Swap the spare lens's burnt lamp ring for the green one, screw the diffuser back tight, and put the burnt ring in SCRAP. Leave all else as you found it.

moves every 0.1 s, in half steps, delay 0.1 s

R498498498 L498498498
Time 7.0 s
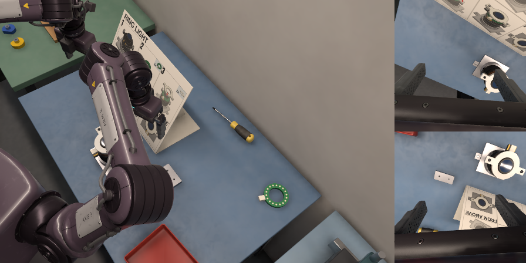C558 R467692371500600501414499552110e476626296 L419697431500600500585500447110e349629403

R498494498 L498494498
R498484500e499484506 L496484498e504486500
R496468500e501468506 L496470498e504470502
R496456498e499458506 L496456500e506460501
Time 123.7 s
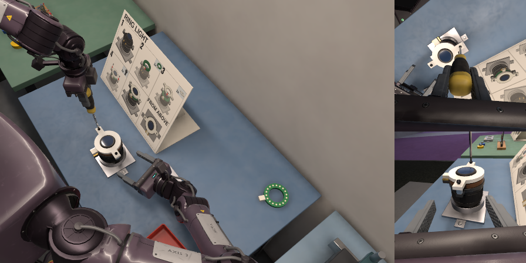C558 R451739368422522559560499580080e519671270 L426697397500600500484500599029e355611418

L496508498500394500500e505516513
L496508498500394500500e502506504
L496510500498396500500e500496498
L496510500498396498500e500500500
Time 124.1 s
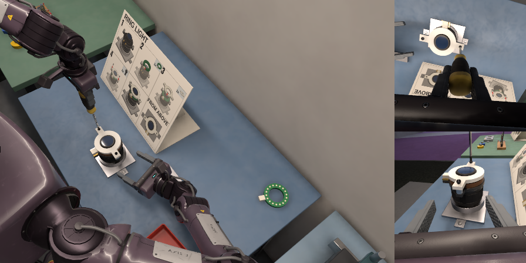C558 R451739368422522558560499580080e519671270 L426697398500600500419500558029e355611418

L498510500500394500500
L498510500498396500500
L498510500498396500500e500502500
L498510500500394498500e499494494
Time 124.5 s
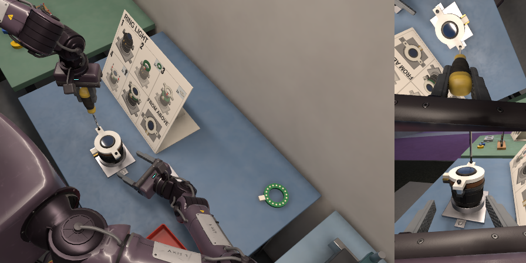C558 R451739368422522559560499580080e519671270 L426697398500600500400500494029e356613419

L496510498500394498500e502504504
L496510498500396498500e503512512
L498510498500396498500e503512508
L498510500498394498500e498498496
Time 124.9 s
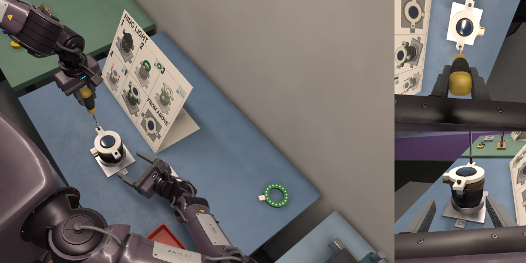C558 R451739368422522559560499580080e519671270 L426697397500600501442500419029e356612419

L498510500498394498500e498498498
L498510500500396498500e503510508
L500510500500396498500e505516513
L500510502498408498500e503514510
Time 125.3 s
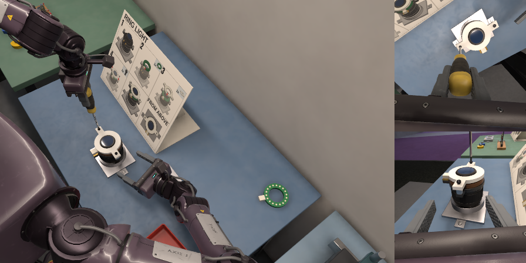C558 R451739368422522559560499580080e519671270 L426697397499600501507501400029e356612419

L498508502500430498500
L496506500500456498500
L496502500
L496496498
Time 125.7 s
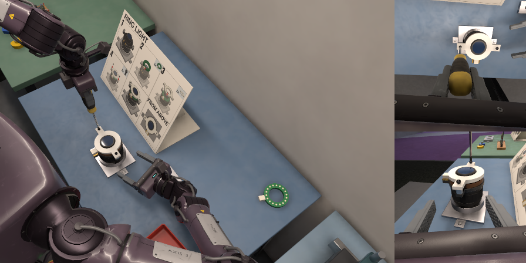C558 R452739368422522559560499580080e519671270 L426697397499600500556500417029e356613420

L498490498e495490491
L498488498e495486489
hold
hold
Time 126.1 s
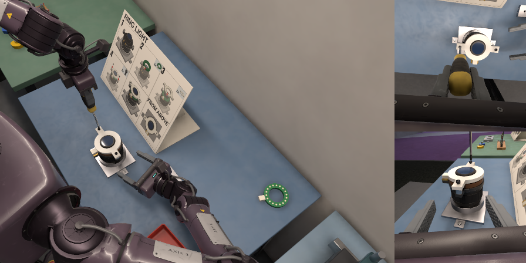C558 R451739368422522558560499580080e519671270 L426696397500600500557500418029e355612418

hold
L498500500500502500500
L498498498500522500500
L496498498500546500500
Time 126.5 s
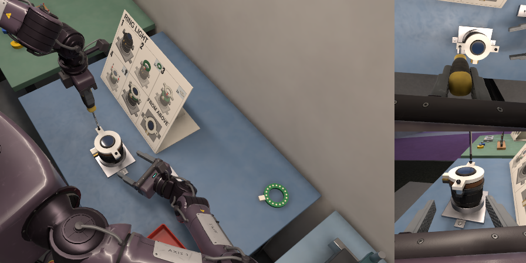C558 R452739368422522559560499580080e519671270 L426696397500600500555500417029e355612418

L496498498500572498500e499492494
L498500498500594498500
L498498500500604500500
L498498502502604500500e501488488
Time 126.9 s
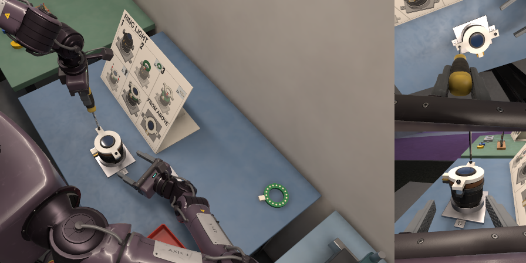C558 R451739368422522559560499580080e519671270 L426696397500600500508500400029e354610417

L498500500502604500500
L498500498500604500500e501488488
L498498498500604500500
L498498500500606500500
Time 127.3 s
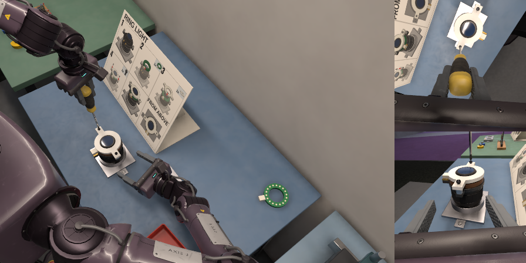C558 R451739368422522558560499580080e519671270 L426696397500600500435500424029e354608415

L496498500500606500500
L498498500500604498500e502504504
L498498500500604498500
L496500500500606500500
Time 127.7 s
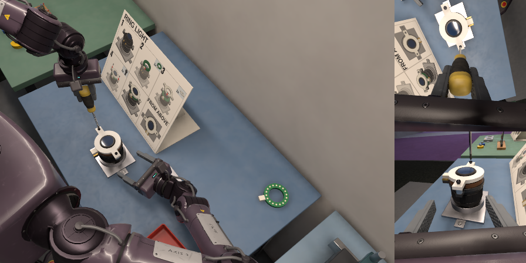C558 R452739368422522559560499580080e519671270 L426696398500600500400500494029e354607414

L496500498500606500500
L498500498500604500500e504502502
L498498498502604500500
L498498500500606498500
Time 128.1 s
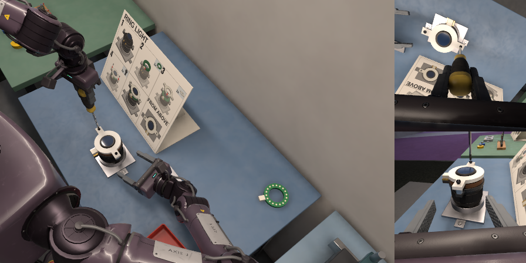C558 R451739368422522558560499580080e519671270 L426696398500600500433500574029e354607414

L496498500500606500500
L496500500500604500500e505504507
L496500498500604500500
L498500500500604500500
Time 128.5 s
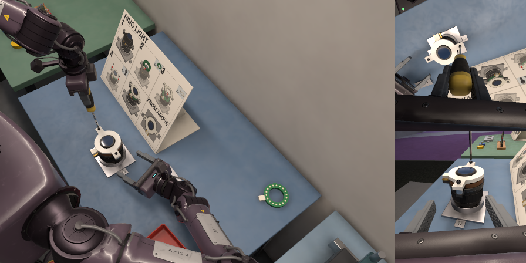C558 R452739368422522559560499580080e519671270 L426696397500600500506500600029e354607414

L498498500500606500500e502504502
L496498498500600500500
L496498498500574500500
L498500500500544500500
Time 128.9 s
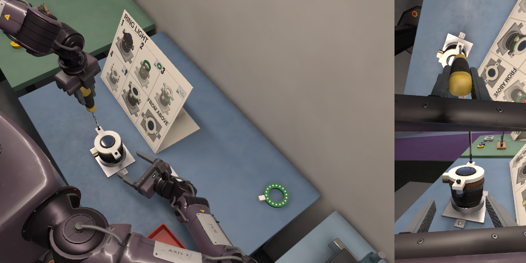C558 R451740368422522558560499580080e519671270 L426696397500600500568500573029e354607414

L498504500500520500500
L498508498500506500500
L498510498
L498510500
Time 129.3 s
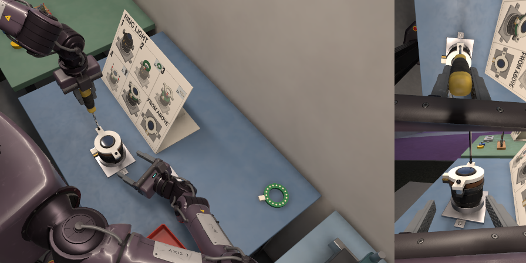C558 R452739368422522559560499580080e519671270 L426697397500600500582500558029e355607414

hold
L496508500
hold
hold
L498508500500478498500
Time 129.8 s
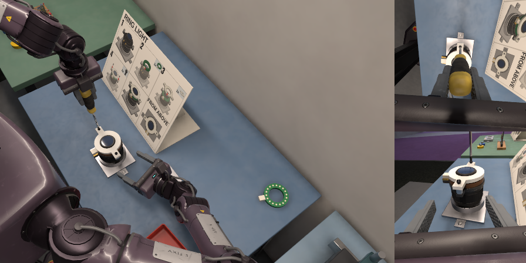C558 R451740368422522559560499580080e519671270 L426697397500600500582500558029e355607414

L498508500500452498500
L498508500500426498500
L498508500500406498500e505512513
L498508500498398498500e503512512
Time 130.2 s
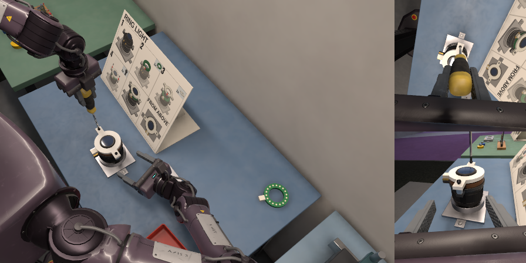C558 R451739368422522559560499580080e519671270 L426697397500600500551500586029e355609416

L498508500498396498500e503514512
L498508500500394498500e503516512
L496508500500394498500e503518512
L496508500500396498500e503516512
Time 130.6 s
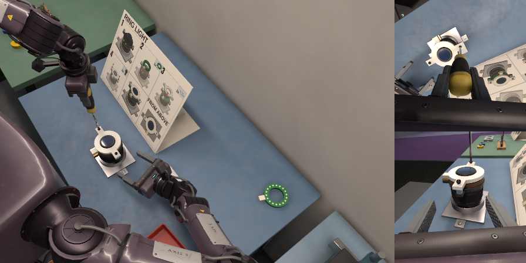C558 R451740368422522558560499580080e519671270 L426697398500600500486500599029e355610417

L498508500500394498500e503514512
L498508500498394498500e502502502
L498508500498396498500e500496496
L498508498500396498500e502502502
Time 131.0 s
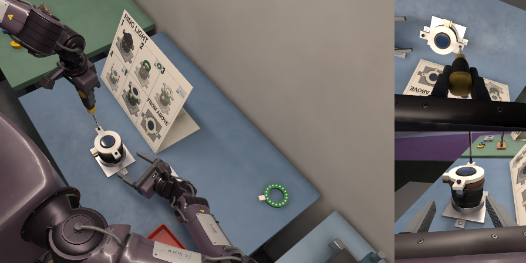C558 R451739368422522559560499580080e519671270 L426697398500600500420500560029e356612419

L498508498500394498500e503512508
L498508500500394498500e503514510
L498508500498396498500e498500500
L498508500498396498500e498498498
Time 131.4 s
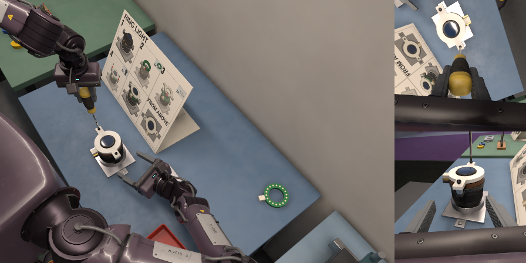C558 R451739368422522558560499580080e519671270 L426697398500600501401500485029e356612419

L498508498500394498500e502506504
L498508498500394498500e503514510
L498508500500396498500e501510508
L498508500498396498500e498498498
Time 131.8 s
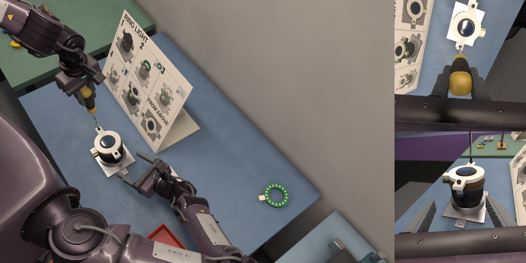C558 R451739368422522558560499580080e519671270 L426697397499600501448500414029e356612419

L498508500500394498500e498500500
L498508498500394498500e501508506
L498508498500398498500e501512510
L498508500500418498500e501512510
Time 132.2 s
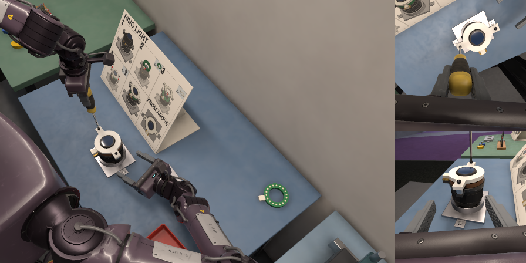C558 R451739368422522558560499580080e519671270 L426697397499600500515500401029e356612419

L498508500498440498500e499512510
L496504500498466498500
L496500500500488498500
L496494498
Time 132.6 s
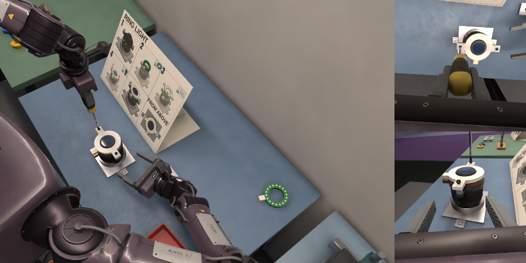C558 R452739368422522559560499580080e519671270 L426697397499600500557500418029e356613420

L498490496
L498490496
hold
hold
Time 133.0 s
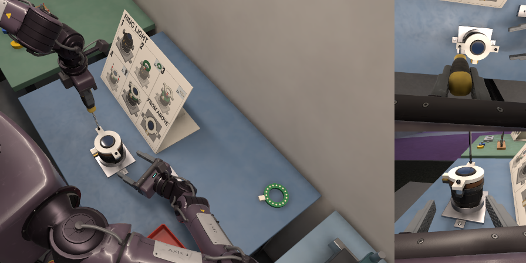C558 R451739368422522558560499580080e519671270 L426696397500600500558500418029e355613419

hold
L498500500500522500500
L496500500500548500500
L496500500500574500500e499494494
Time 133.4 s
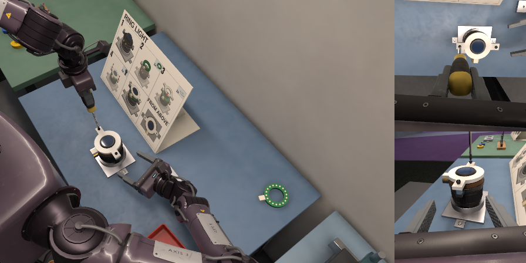C558 R452739368422522559560499580080e519671270 L426696397500600500548500412029e355613419

L498500500500594500500
L498498500500602500500e501488492
L498498498500604500500
L498500498500606498500e501488490
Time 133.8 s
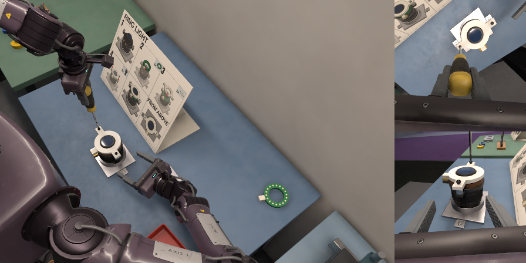C558 R452739368422522559560499580080e519671270 L426696397500600500470500405029e355610417

L498502500500606500500
L498498500502604500500
L496498500502604498500e499490490
L496498500500606500500
